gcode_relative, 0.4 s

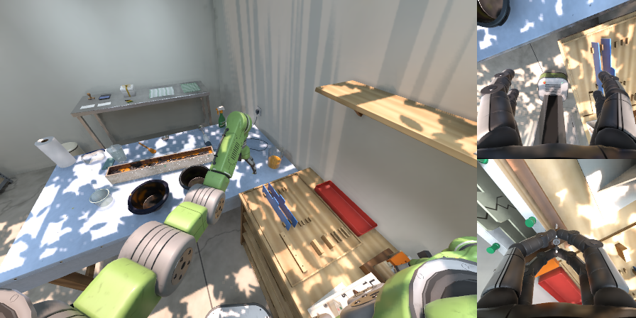R 199 -599 150, 0 0 -100, 20 98 0, 0, tips 19 -7 146, 18 7 146, -18 6 146, -18 -7 146. L 635 -38 281, 0 0 -100, 0 -100 0, 126, tips 18 74 147, 18 -74 147, -18 -74 147, -18 74 147. Base. Camera 117 -7 840, 73 -4 -69, -6 -100 0

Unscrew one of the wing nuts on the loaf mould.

T1 G91 G1 X0.7 Y0.3 Z0.1 A0.6 B-0.1 C26.5 S0.0
